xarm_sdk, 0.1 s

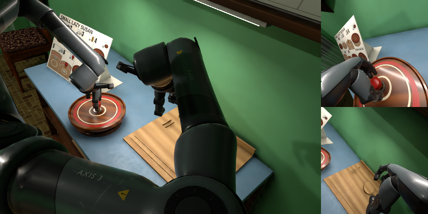R 480 -116 315, 0 0 -100, 94 34 0, 27, tips 17 17 108, 27 76 109, 6 44 75, -13 40 67. L 414 260 99, 0 -1 -100, -47 -88 0, 47, tips 17 -15 123, 26 -78 124, 6 -78 125, -13 -40 66. Base. Camera 126 -526 776, 47 59 -65, 80 -60 4
right.set_servo_cartesian([479.7, -116.4, 314.5, -179.9, -0.2, 109.8])
right.set_gripper_position(238)
right.move_thumb(17.0, 16.6, 107.9)
right.move_index(26.7, 76.3, 109.5)
right.move_middle(5.6, 43.6, 74.6)
right.move_ring(-13.1, 39.9, 67.0)
left.set_servo_cartesian([414.2, 260.0, 98.6, 179.9, -0.3, -28.0])
left.set_gripper_position(413)
left.move_thumb(17.0, -15.1, 123.3)
left.move_index(26.4, -78.2, 124.4)
left.move_middle(5.6, -78.3, 124.6)
left.move_ring(-13.1, -40.3, 66.3)
base.move(0.0, 0.0, 0.0)

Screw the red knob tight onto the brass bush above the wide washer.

right.set_servo_cartesian([479.2, -116.0, 314.8, -179.9, -0.2, 109.8])
right.set_gripper_position(240)
right.move_thumb(17.2, 15.8, 107.9)
right.move_index(27.0, 76.9, 109.5)
right.move_middle(5.6, 43.6, 74.0)
right.move_ring(-13.3, 39.9, 66.2)
left.set_servo_cartesian([414.1, 259.8, 98.2, 179.8, 0.2, -0.5])
left.set_gripper_position(411)
left.move_thumb(16.9, -15.1, 123.3)
left.move_index(26.7, -79.0, 124.3)
left.move_middle(5.6, -78.7, 124.6)
left.move_ring(-13.3, -39.9, 66.4)
